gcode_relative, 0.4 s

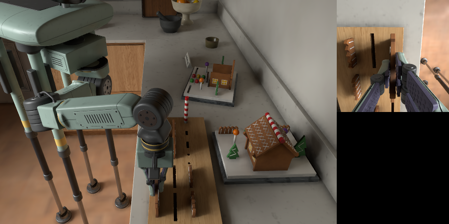R 710 -274 112, 0 0 -100, -85 -53 0, 8. Base. Camera 977 -648 682, -43 69 -59, 85 53 0

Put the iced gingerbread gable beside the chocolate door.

G91 G1 X0.2 Y3.3 Z34.6 A0.0 B0.1 C1.0 S7.0
